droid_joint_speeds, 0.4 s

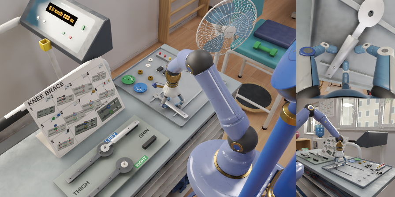R joints -4 38 -28 107 26 41 57, 493 -137 12, 0 0 -100, -10 -99 0, 46, tips 0 -31 133, 27 16 133, -27 16 133. Torso joints 538. Base. Camera -87 742 1138, 44 -53 -72, -76 -65 1

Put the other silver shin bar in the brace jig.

[0.01, 0.02, 0.01, 0.00, 0.01, -0.02, -0.01, 0.68, 0.000, 0.000, 0.000, 0.000, 0.000, 0.000, 0.000, 0.000, 0.000, 0.000, 0.000, 0.000, 0.000]
